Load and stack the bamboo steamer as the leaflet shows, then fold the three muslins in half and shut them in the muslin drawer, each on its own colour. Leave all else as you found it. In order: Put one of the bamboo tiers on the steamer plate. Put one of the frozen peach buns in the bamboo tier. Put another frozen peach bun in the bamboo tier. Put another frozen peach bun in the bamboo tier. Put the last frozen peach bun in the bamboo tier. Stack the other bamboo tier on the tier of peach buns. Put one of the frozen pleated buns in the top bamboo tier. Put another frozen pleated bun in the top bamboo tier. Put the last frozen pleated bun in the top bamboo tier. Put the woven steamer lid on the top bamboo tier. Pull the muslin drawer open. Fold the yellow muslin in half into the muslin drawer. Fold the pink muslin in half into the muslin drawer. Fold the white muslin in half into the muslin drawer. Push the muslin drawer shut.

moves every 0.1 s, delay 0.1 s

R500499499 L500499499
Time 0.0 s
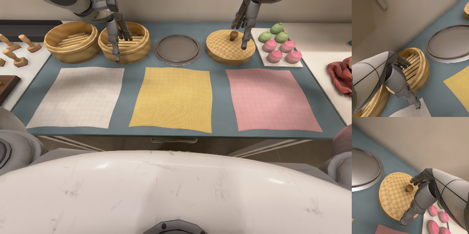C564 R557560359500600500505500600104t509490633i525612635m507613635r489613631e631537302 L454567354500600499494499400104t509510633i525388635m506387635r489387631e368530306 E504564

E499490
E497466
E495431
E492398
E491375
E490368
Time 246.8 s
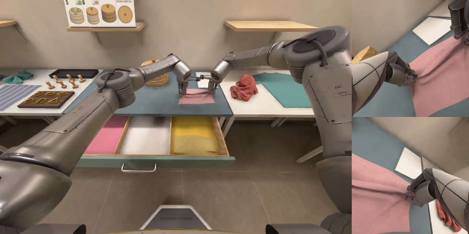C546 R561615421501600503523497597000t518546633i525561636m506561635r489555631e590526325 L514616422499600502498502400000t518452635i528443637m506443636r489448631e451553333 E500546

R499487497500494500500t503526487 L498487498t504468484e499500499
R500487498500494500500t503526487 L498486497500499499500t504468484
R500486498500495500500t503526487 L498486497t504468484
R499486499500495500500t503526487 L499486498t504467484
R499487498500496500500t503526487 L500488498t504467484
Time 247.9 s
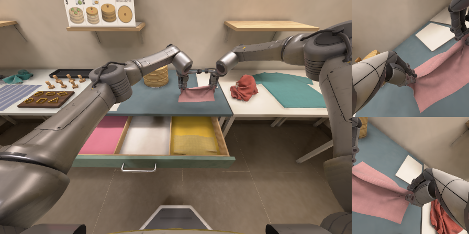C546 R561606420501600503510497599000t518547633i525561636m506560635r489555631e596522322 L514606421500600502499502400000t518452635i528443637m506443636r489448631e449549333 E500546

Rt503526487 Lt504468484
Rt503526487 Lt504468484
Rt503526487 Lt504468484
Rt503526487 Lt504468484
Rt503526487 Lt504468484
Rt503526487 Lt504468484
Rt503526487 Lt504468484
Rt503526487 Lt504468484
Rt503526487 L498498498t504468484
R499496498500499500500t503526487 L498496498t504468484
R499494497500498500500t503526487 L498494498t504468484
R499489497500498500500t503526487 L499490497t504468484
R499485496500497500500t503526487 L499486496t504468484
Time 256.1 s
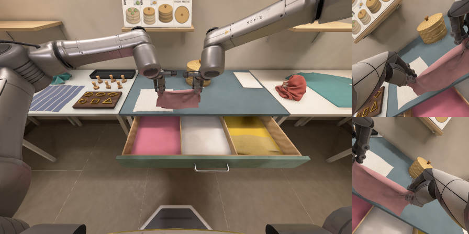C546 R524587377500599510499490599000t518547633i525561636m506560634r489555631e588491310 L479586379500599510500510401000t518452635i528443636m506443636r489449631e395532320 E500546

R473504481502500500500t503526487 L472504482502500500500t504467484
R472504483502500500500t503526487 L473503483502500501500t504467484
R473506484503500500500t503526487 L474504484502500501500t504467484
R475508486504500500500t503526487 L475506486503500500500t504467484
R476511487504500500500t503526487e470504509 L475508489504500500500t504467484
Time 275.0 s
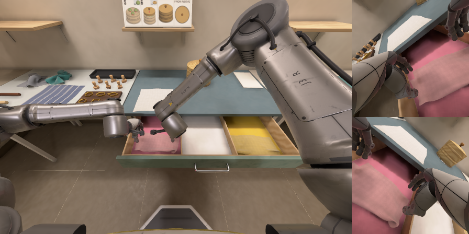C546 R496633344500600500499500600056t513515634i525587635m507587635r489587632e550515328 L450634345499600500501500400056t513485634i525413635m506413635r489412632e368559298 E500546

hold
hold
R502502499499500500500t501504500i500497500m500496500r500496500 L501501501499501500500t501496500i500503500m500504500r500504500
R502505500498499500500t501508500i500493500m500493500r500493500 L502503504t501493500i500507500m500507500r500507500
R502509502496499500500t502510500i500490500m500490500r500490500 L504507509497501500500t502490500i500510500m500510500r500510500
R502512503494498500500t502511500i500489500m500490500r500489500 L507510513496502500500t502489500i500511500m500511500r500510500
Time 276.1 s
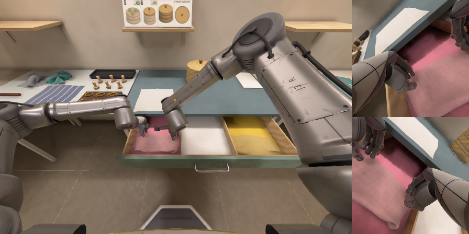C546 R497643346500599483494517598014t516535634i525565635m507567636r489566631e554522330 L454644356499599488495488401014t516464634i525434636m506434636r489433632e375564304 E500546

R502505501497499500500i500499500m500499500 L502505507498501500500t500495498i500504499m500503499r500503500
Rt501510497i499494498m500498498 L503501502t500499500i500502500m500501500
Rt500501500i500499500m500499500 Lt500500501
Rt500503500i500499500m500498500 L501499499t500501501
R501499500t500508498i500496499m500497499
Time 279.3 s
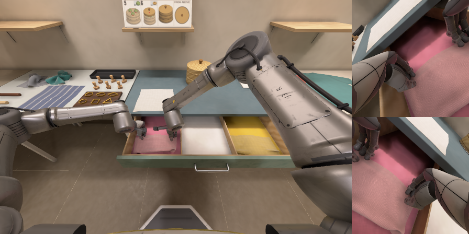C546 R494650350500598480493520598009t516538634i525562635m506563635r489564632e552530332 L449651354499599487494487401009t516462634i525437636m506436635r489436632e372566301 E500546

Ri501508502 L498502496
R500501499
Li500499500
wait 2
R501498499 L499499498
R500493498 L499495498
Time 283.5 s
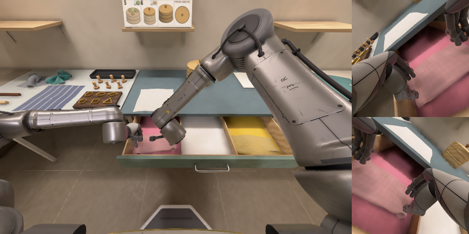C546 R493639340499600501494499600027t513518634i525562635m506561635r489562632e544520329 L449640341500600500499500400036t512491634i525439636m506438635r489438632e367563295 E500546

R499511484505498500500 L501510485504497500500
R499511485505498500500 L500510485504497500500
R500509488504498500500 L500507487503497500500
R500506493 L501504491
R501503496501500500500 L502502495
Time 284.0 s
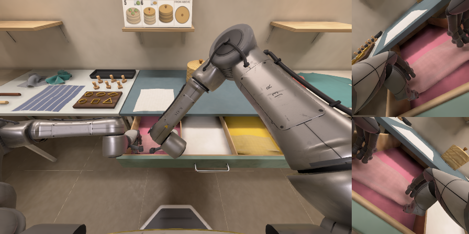C546 R492644334499600508490492599027t513518634i525561635m506561635r489562632e539527329 L449645335500600505503505400036t512491634i525439636m506438635r489438632e367569293 E500546

hold
hold
hold
R500502500 L501501500
R500505500 L501504500
R499510500 L500510500
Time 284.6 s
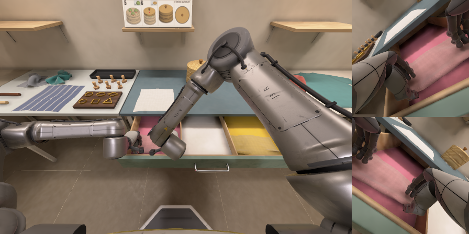C546 R492646334499600508491492599027t513518634i525561635m506561635r489562632e538528329 L449646335500600505503505400036t512491634i525439636m506438635r489438632e367570293 E500546

R499512500e502517503 L500513500
R499510501e508519505 L500511499e502505501
R500507500e512517505 L500507499
R500503500e508510503
Re502504501
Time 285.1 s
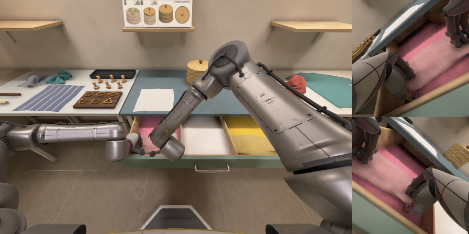C546 R491650335499600508491492599027t513519634i525561635m506561635r489562632e541535331 L448651335500600505503505400036t512491634i525439636m506438635r489438632e367572293 E500546

Lt500502500
Rt500498500 Lt500500501
Rt500499501 Lt502484501
Rt500500501 Lt502489502
Rt500501501 Lt502489502
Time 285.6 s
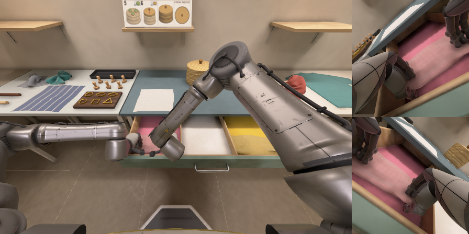C546 R491650335499600508490492599026t513519635i525561635m506561635r489562632e541535331 L448650335500600505503505400030t513485635i525439636m506438635r489438632e367571294 E500546

Rt500499501 Lt502488502
Rt499497500 Lt503484501
Rt499494500 Lt504477498
Rt499491500 Lt504474497
Rt498490500 Lt505475496
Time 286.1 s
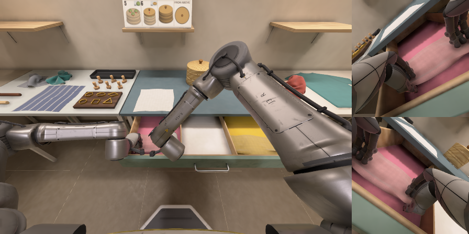C546 R491650335499600508490492599027t513518635i525561635m506561635r489562632e541535331 L448650335500600504503504400013t515467636i525439636m506438635r489438632e367571294 E500546

Rt498490499 Lt505476494
R501502498t498489499 Lt505476492
Lt503487495
Rt500497500 Lt500500499
Rt501504501 Lt499505501
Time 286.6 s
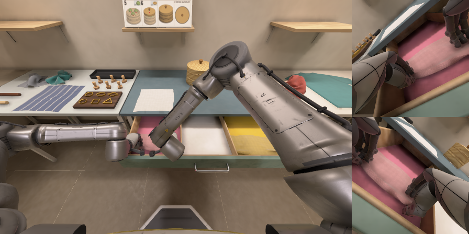C546 R491650335499600508491492599033t512512634i525561635m506561635r489562632e541535331 L448651335500600505503505400000t518452633i526436636m507436636r489438632e367572293 E500546

Rt502515501 Lt499505501
Rt501509502 Lt499504501
Rt501508502
Rt501509502
Rt502514500 Lt499503501
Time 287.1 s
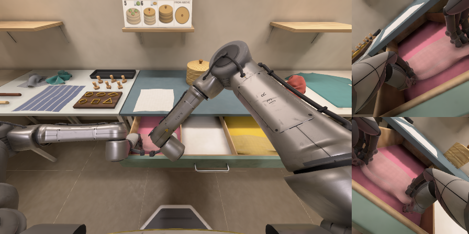C546 R491650335499600507490493599028t513517637i525561635m506561635r489562632e542534331 L448651335500600505503505400002t517457634i525438636m506438635r489438632e367572294 E500546

Rt504522498
Rt504525497 Lt499504502
Rt504525496 Lt499505502
Rt505524493
Rt505524492 Lt499505501
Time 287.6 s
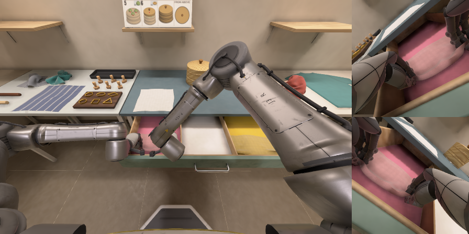C546 R491650335499600508490492599001t518545634i525563635m506561635r489562632e541535331 L448651335500600505503505400003t517458635i525439636m506438635r489438632e367572293 E500546

Rt502511496i500499500 Lt499505500
Rt500499500 Lt499506500
Rt499496501 Lt499507500
Rt499496501 Lt500503499
Lt500499499
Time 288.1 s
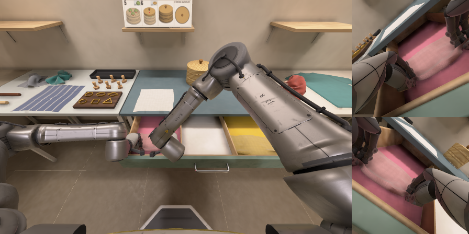C546 R491651335499600508490491599001t518544634i525562636m506562635r489562632e541535331 L448651335500600505503505400007t517461634i525439636m506438635r489438632e367572293 E500546

Rt499497501 Lt501494499
Rt499495501 Lt502490499
Rt499494501 Lt501492500
Rt499493501 Lt500499501
Lt500502501
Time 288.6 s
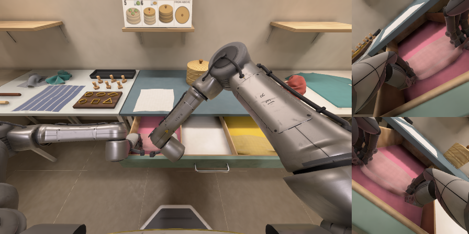C546 R491650335499600508491491599004t517541634i525562635m506561635r489562632e541535331 L448651335500600505503505400001t518455634i525438636m506438635r489438632e367572293 E500546

Rt499496501 Lt499503500
Rt500498500 Lt499504500
Rt501503500i500497500m500497500r500496500 Lt500498500i500504499m500503500r500504500
Rt501505500i500495500m500495500r500494500 Li500506500m500505500r500505500
Ri500495500m500495500r500494500 Lm500505500r500506500
Rt501506500i500494500m500495500r500494500 Lt501496500i499506499m500506499r500506500
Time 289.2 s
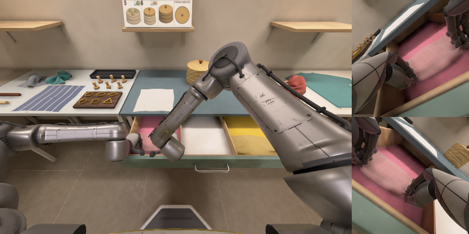C546 R491650335499600508491492599002t517541635i525560636m506559635r489559632e541535331 L448651335500600505503505400000t517456634i525440636m506440636r489441632e367572293 E500546

Rt501504499i500493499m500494499r500495500 Lt500497500i499508498m500506499r500506500
Rt501502499i499492498m500493499 Lt500499499m500506499
Rt502515495i497490496m500495497 Lt501493497i499505498m500503498
Rt503528490i496486494m499492495 Lt502479493i497510496m499506497
R502500498t505538483i495481491m499489493 L501500499t504468487i496515493m499508495
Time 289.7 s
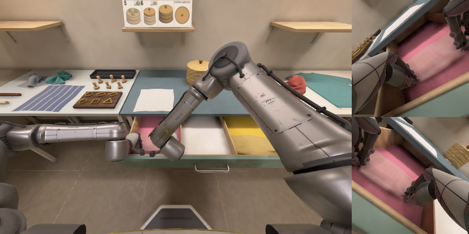C546 R491650335499600508491492599000t517540636i525555636m507557637r489552632e541535331 L448651335500600505503505400000t517458635i526445636m507444636r489449632e367572293 E500546

R502497499t505537483 L501497500t505464484i495518492m499510495
R502493500500501500500t505537483 L501492501501500500500t504466484
R502488501t505536483 L501487502t504467484
R502484501501501500500t505536483 L502484504501501501500t504467484
R502482502501501500500t505536483 L503482506501501501500t504467484
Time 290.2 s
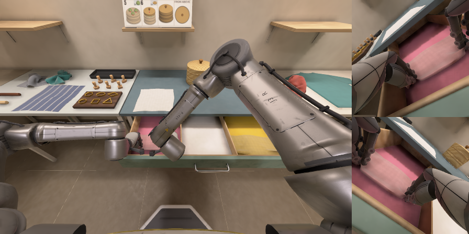C546 R492647335499600508491492599000t517542636i524556636m508557636r489552632e542531331 L449647335500600506503506400000t518454635i528445636m506443636r489449632e367569294 E500546

R502483504501502501500t505536483 L503482507501501500500t504467484
R502483507502502501500t505536483 L502483508502501500500t504467484
R502486508t505536483 L502485508502501500500t504467484
R502488508t505536483 L502488508502501500500t504467484
R501492506501501500500t505536483 L502491506t504467484
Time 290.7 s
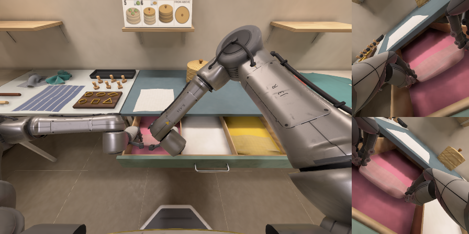C546 R493639338499599511494489599000t517542636i524556636m508557636r489552632e545525330 L449639340500600509501509400000t518454635i528445636m506443636r489449632e367564295 E500546

R501494504t505536483 L502495503t504467484
Rt505536483 L501497501t504467484
Rt505536483 Lt504467484
Rt505536483 Lt504467484
Rt505536483 Lt504467484
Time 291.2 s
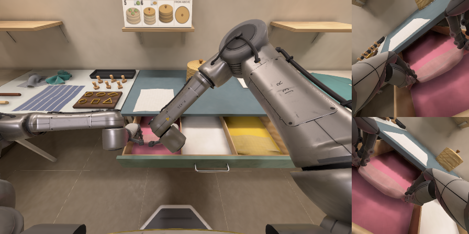C546 R493637340499599511495489599000t517542636i524556636m508557636r489552632e545524330 L450637341500600509501509400000t518454635i528445636m506443636r489449632e367564295 E500546

R501499500t505536483 Lt504467484
R501497501t505536483 L501498500t504467484
R501495502t505536483 L501496502t504467484
R501492505501500500500t505536483 L501491505501500500500t504467484
R501489508t505536483 L501487509502500500500t504467484
R501485511502500500500t505536483 L502484512502500500500t504467484
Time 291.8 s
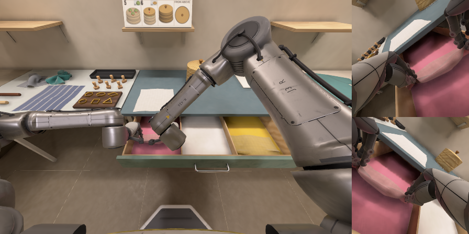C546 R493635342499599512495488599000t517542636i524556636m508557636r489552632e546522329 L450635344500599510501510401000t518454635i528445636m506443636r489449632e367562296 E500546

R501483512t505536483 L503483514502500500500t504467484
R501483513502501500500t505536483 L502482514502500500500t504468484
R501483514t505536483 L501482514502500500500t504468484
R502483514t505536483 L501483514502500500500t504467484
R503483514501500500500t505536483 L502483514502500500500t504467484
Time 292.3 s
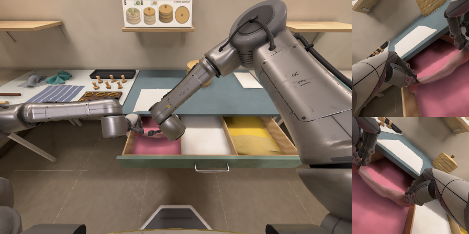C546 R493627349499599515496485599000t517542636i524556636m508557636r489552632e549516328 L450627351500599513500513401000t518454635i528445636m506443636r489449632e368558297 E500546

R502483514502500500500t505536483 L502484514502500500500t504467484
R502483514502500500500t505536483 L502484515502500500500t504468484
R501485513t505536483 L502485513502500500500t504468484
R501488512501500501500t505536483 L502487511502500500500t504467484
R502491509t505536483e502494497 L501491508t504467484
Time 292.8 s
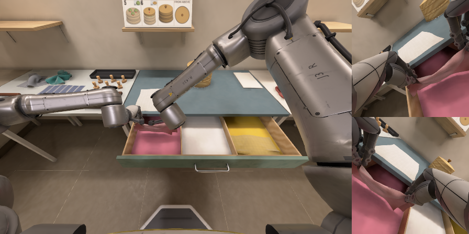C546 R493620356499599516495484599000t517542636i524556636m508557636r489552632e553510326 L451619358500599516500516401000t518454635i528445636m506443636r489449632e369554299 E500546

R502493505501500500500t505536483e500495498 L501494505t504468484
Rt505536483 L500496501501500500500t504468484
Rt505536483 Lt504467484
Rt505536483 Lt504467484
Rt505536483 Lt504468484
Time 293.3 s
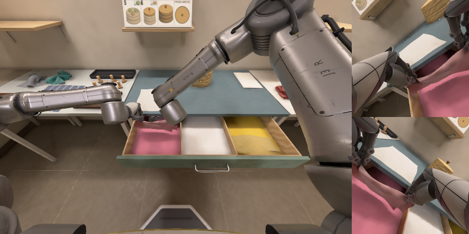C546 R494617358499598517496483598000t517542636i524556636m508557636r489552632e553508325 L451617360500598518500518402000t518454635i528445636m506443636r489449632e369553299 E500546

Rt505536483 Lt504468484
Rt505536483 Lt504468484
Rt505536483 Lt504467484
Rt505536483 Lt504467484
Rt505536483 Lt504468484
Rt505536483 Lt504468484
Rt505536483 Lt504468484
Rt505536483 Lt504467484
Rt505536483 Lt504467484
Rt505536483 Lt504468484
Rt505536483 Lt504468484
Rt505536483 Lt504468484
Rt505536483 Lt504467484
Rt505536483 Lt504467484
Rt505536483 Lt504468484
Rt505536483 Lt504468484
Rt505536483 Lt504468484
Rt505536483 Lt504467484
Rt505536483 Lt504467484
Rt505536483 Lt504468484
Rt505536483 Lt504468484
Rt505536483 Lt504468484
Rt505536483 Lt504467484
Rt505536483 Lt504467484
Rt505536483 Lt504468484
Rt505536483 Lt504468484
Rt505536483 Lt504468484
Rt505536483 Lt504468484
Rt505536483 Lt504468484
Rt505536483 Lt504468484
Rt505536483 Lt504468484
Rt505536483 Lt504468484
Rt505536483 Lt504468484
Rt505536483 Lt504468484
Rt505536483 Lt504468484
Rt505536483 Lt504468484
Rt505536483 Lt504468484
Rt505536483 Lt504468484
Rt505536483 Lt504468484
Rt505536483 Lt504468484
Rt505536483 Lt504468484
Rt505536483 Lt504468484
Rt505536483 Lt504468484
Rt505536483 Lt504468484
Rt505536483 Lt504468484
Rt505536483 Lt504468484
Rt505536483 Lt504468484
Rt505536483 Lt504468484
Rt505536483 Lt504468484
Rt505536483 Lt504468484
Rt505536483 Lt504468484
Rt505536483 Lt504468484
Rt505536483 Lt504468484
Rt505536483 Lt504468484
Rt505536483 Lt504468484
Rt505536483 Lt504468484
Rt505536483 Lt504468484
Rt505536483 Lt504468484
Rt505536483 Lt504468484
Rt505536483 Lt504468484
Rt505536483 Lt504468484
Rt505536483 Lt504468484
Rt505536483 Lt504468484
Rt505536483 Lt504468484
Rt505536483 Lt504468484
Rt505536483 Lt504468484
Rt505536483 Lt504468484
Rt505536483 Lt504468484
Rt505536483 Lt504468484
Rt505536483 Lt504468484
Rt505536483 Lt504468484
Rt505536483 Lt504468484
Rt505536483 Lt504468484
Rt505536483 Lt504468484
Rt505536483 Lt504468484
Rt505536483 Lt504468484
Rt505536483 Lt504468484
Rt505536483 Lt504468484
Rt505536483 Lt504468484
Rt505536483 Lt504468484
Rt505536483 Lt504468484
Rt505536483 Lt504468484
Rt505536483 Lt504468484
Rt505536483 Lt504468484
Rt505536483 Lt504468484
Rt505536483 Lt504468484
Rt505536483 Lt504468484
Rt505536483 Lt504468484
Rt505536483 Lt504468484
Rt505536483 Lt504468484
Rt505536483 Lt504468484
Rt505536483 Lt504468484
Rt505536483 Lt504468484
Rt505536483 Lt504468484
Rt505536483 Lt504468484
Rt505536483 Lt504468484
Rt505536483 Lt504468484
Rt505536483 Lt504468484
Rt505536483 Lt504468484
Rt505536483 Lt504468484
Rt505536483 Lt504468484
Rt505536483 Lt504468484
Rt505536483 Lt504468484
Rt505536483 Lt504468484
Rt505536483 Lt504468484
Rt505536483 Lt504468484
Rt505536483 Lt504468484
Rt505536483 Lt504468484
Rt505536483 Lt504468484
Rt505536483 Lt504468484
Rt505536483 Lt504468484
Rt505536483 Lt504468484
Rt505536483 Lt504468484
Rt505536483 Lt504468484
Rt505536483 Lt504468484
Rt505536483 Lt504468484
Rt505536483 Lt504468484
Rt505536483 Lt504468484
Rt505536483 Lt504468484
Rt505536483 Lt504468484
Rt505536483 Lt504468484
Rt505536483 Lt504468484
Rt505536483 Lt504468484
Rt505536483 Lt504468484
Rt505536483 Lt504468484
Rt505536483 Lt504468484
Rt505536483 Lt504468484
Rt505536483 Lt504468484
Rt505536483 Lt504468484
Rt505536483 Lt504468484
Rt505536483 Lt504468484
Rt505536483 Lt504468484
Rt505536483 Lt504468484
Rt505536483 Lt504468484
Rt505536483 Lt504468484
Rt505536483 Lt504468484
Rt505536483 L501500499t504468484
Rt505536483 L501502499t504468484
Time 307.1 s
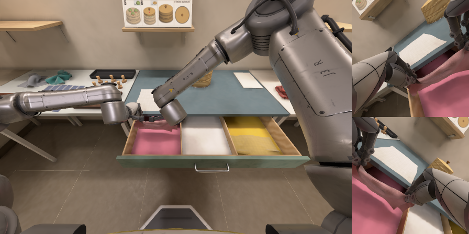C546 R494618358499598517496483598000t517542636i524556636m508557636r489552632e553508325 L451617360500598518500518402000t518454635i528445636m506443636r489449632e369553299 E500546

R501498499t505536483 L500504499t504468484
R500497499t505536483 L500506499t504468484
R499497499t505536483 L500508499t504468484
R499497498t505536483 L500509499t504468484
R499497498t505536483 L500508498t504468484
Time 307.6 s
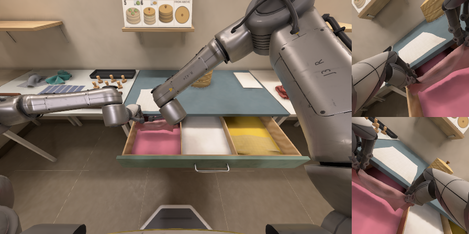C546 R493617358499598517496483598000t517542636i524556636m508557636r489552632e553508325 L450621360500598518500518402000t518454635i528445636m506443636r489449632e369554299 E500546

Rt505536483 L500506498t504468484
R500498499t505536483 L500504499t504468484
Rt505536483 L500502500t504468484
R500499500t505536483 Lt504468484
Rt505536483 L500499499t504468484
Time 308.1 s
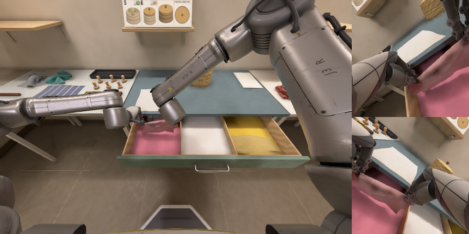C546 R493616358499598517496483598000t517542636i524556636m508557636r489552632e553507325 L450624360500598518500518402000t518454635i528445636m506443636r489449632e369556299 E500546

Rt505536483 Lt504468484
Rt505536483 Lt504468484
Rt505536483 Lt504468484
Rt505536483 L501499499t504468484
Rt505536483 Lt504468484
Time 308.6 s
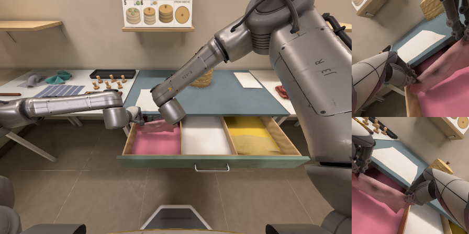C546 R493616358499598517496483598000t517542636i524556636m508557636r489552632e553507325 L450624360500598518500518402000t518454635i528445636m506443636r489449632e369556299 E500546

Rt505536483 Lt504468484
Rt505536483 Lt504468484
Rt505536483 Lt504468484
Rt505536483 Lt504468484
Rt505536483 Lt504468484
Rt505536483 Lt504468484
Rt505536483 Lt504468484
Rt505536483 Lt504468484
Rt505536483 Lt504468484
Rt505536483 Lt504468484
Rt505536483 Lt504468484
Rt505536483 Lt504468484
Rt505536483 Lt504468484
Rt505536483 Lt504468484
Rt505536483 Lt504468484
Rt505536483 Lt504468484
Rt505536483 Lt504468484
Rt505536483 Lt504468484
Rt505536483 Lt504468484
Rt505536483 Lt504468484
Rt505536483 Lt504468484
Rt505536483 Lt504468484
Rt505536483 Lt504468484
Rt505536483 Lt504468484
Rt505536483 Lt504468484
Rt505536483 Lt504468484
Rt505536483 Lt504468484
Rt505536483 Lt504468484
Rt505536483 Lt504468484
Rt505536483 Lt504468484
Rt505536483 Lt504468484
Rt505536483 Lt504468484
Rt505536483 Lt504468484
Rt505536483 Lt504468484
Rt505536483 Lt504468484
Rt505536483 Lt504468484
Rt505536483 Lt504468484
Rt505536483 Lt504468484
Rt505536483 Lt504468484
Rt505536483 Lt504468484
Rt505536483 Lt504468484
Rt505536483 Lt504468484
Rt505536483 Lt504468484
Rt505536483 Lt504468484
Rt505536483 Lt504468484
Rt505536483 Lt504468484
Rt505536483 Lt504468484
Rt505536483 Lt504468484
Rt505536483 Lt504468484
Rt505536483 Lt504468484
Rt505536483 Lt504468484
Rt505536483 Lt504468484
Rt505536483 Lt504468484
Rt505536483 Lt504468484
Rt505536483 Lt504468484
Rt505536483 Lt504468484
Rt505536483 Lt504468484
Rt505536483 Lt504468484
Rt505536483 Lt504468484
Rt505536483 Lt504468484
Rt505536483 Lt504468484
Rt505536483 Lt504468484
Rt505536483 Lt504468484
Rt505536483 Lt504468484
Rt505536483 Lt504468484
Rt505536483 Lt504468484
Rt505536483 Lt504468484
Rt505536483 Lt504468484
Rt505536483 Lt504468484
Rt505536483 Lt504468484
Rt505536483 Lt504468484
Rt505536483 Lt504468484
Rt505536483 Lt504468484
Rt505536483 Lt504468484
Rt505536483 Lt504468484
Rt505536483 Lt504468484
Rt505536483 Lt504468484
Rt505536483 Lt504468484
Rt505536483 Lt504468484
Rt505536483 Lt504468484
Rt505536483 Lt504468484
Rt505536483 Lt504468484
Rt505536483 Lt504468484
Rt505536483 Lt504468484
Rt505536483 Lt504468484
Rt505536483 Lt504468484
Rt505536483 Lt504468484
R503499501t505536483 L504498501t504468484
R508498505t505536483 L508495505t504468484
R509499508t505536483 L509494508t504468484
R507500507t505536483 L505496509t504468484
R503503504t505536483 L502501505t504468484
R500507500t505536483 L501506500t504468484
